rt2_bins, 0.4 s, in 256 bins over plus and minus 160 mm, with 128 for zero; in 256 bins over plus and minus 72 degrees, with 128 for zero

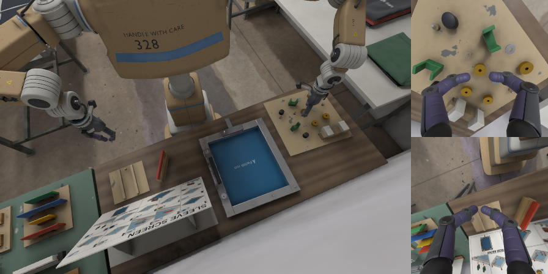R 260 -310 162, 0 0 -100, 20 98 0, 4, tips 0 -11 146, 0 10 146. L 257 518 38, 0 0 -100, -77 64 0, 32, tips 0 25 130, 0 -24 131. Base. Camera 648 37 836, -41 2 -91, 21 98 -7

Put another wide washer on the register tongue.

0 128 128 128 128 128 128 245 128 128 128 128 128 128 125 167 117 128 128 133 191 128 128 128 128 128 128 128 128 128
